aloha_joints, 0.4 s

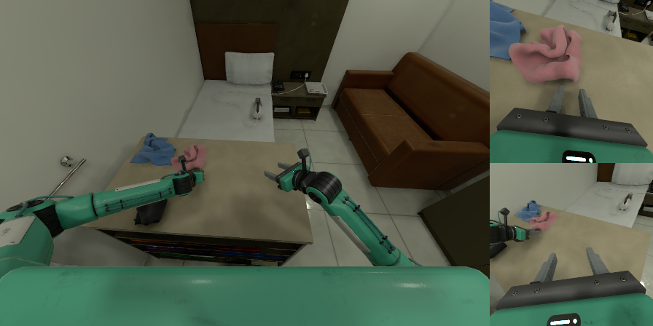R joints 9 34 -28 134 26 -60 13, 515 -112 1004, 70 51 -50, 59 -81 0, 60. L joints 47 48 -83 105 3 -57 84, 630 244 834, 76 1 -65, 2 -100 0, 30. Torso joints 716. Base. Head 0 50. Camera 131 0 1503, 64 0 -77, 0 -100 0
[0.821, 0.846, -1.445, 1.828, 0.056, -0.994, 1.471, 0.27, 0.162, 0.585, -0.492, 2.330, 0.460, -1.051, 0.234, 0.54, 0.716, 0.000, 0.000, 0.000, 0.000, 0.872]

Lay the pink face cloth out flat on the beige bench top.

[0.986, 0.825, -1.481, 1.729, 0.411, -0.938, 1.237, 0.47, 0.159, 0.585, -0.493, 2.328, 0.457, -1.047, 0.233, 0.55, 0.718, 0.000, 0.000, 0.000, 0.000, 0.871]
